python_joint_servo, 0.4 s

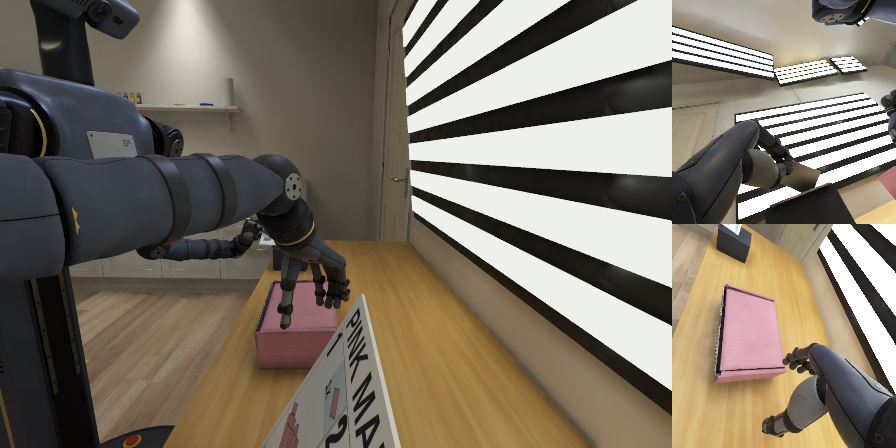R joints 72 54 -79 114 79 -59 0, 484 -148 136, -4 -7 -100, 52 85 -9, 84, tips 15 -3 124, 21 97 126, 4 97 125, -13 97 122, -28 98 106. L joints -20 15 50 78 152 -98 -100, 293 438 112, 80 -60 -1, -1 0 -100, 0, tips 15 -43 123, 21 -52 125, 4 -53 125, -12 -50 121, -28 -50 109. Torso joints 656. Base. Camera 523 -605 376, 1 98 -22, 100 -1 2
right.servo_j([1.263, 0.949, -1.373, 1.982, 1.387, -1.032, -0.004])
right.gripper.move(0.084)
right.move_thumb(0.015, -0.003, 0.124)
right.move_index(0.021, 0.097, 0.126)
right.move_middle(0.004, 0.097, 0.125)
right.move_ring(-0.013, 0.097, 0.122)
right.move_little(-0.028, 0.098, 0.106)
left.servo_j([-0.354, 0.262, 0.871, 1.363, 2.645, -1.702, -1.753])
left.gripper.move(0.000)
left.move_thumb(0.015, -0.043, 0.123)
left.move_index(0.021, -0.052, 0.125)
left.move_middle(0.004, -0.053, 0.125)
left.move_ring(-0.012, -0.050, 0.121)
left.move_little(-0.028, -0.050, 0.109)
torso.move(0.656)
base.move(0.000, 0.000, 0.000)

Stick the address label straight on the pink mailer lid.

right.move_thumb(0.015, -0.003, 0.125)
left.servo_j([-0.434, 0.204, 0.889, 1.590, 2.625, -1.557, -1.658])
left.move_thumb(0.017, -0.050, 0.121)
left.move_index(0.020, -0.044, 0.122)
left.move_middle(0.005, -0.052, 0.124)
left.move_little(-0.028, -0.051, 0.109)
